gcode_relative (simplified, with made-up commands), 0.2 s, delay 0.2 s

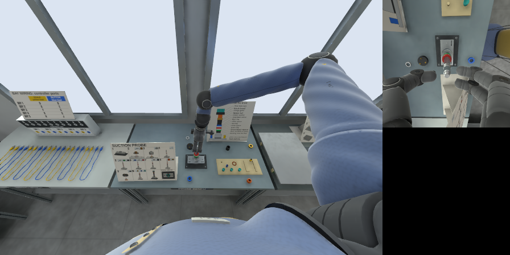R 601 -127 233, 3 9 -100, -97 23 -1, 39, tips 0 -32 159, 15 30 160, -15 30 160. Base. Head -9 48. Camera 135 -19 947, 66 -10 -75, -16 -99 0

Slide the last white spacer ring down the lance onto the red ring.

G91 G1 X36.7 Y14.7 Z-15.2 A-0.6 B0.1 C-3.5 S38.0
